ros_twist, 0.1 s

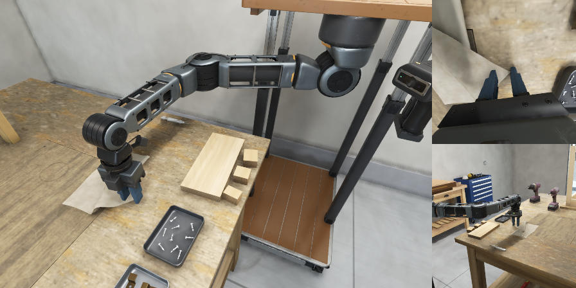R 813 -431 13, -1 0 -100, -16 99 0, 30. Camera 1078 -53 538, -69 -31 -65, -41 91 -1

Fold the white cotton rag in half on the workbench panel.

twist: {linear: {x: 0.004, y: 0.002, z: 0.005}, angular: {x: 0.00, y: 0.00, z: 0.00}}
gripper: {position: 0.020}
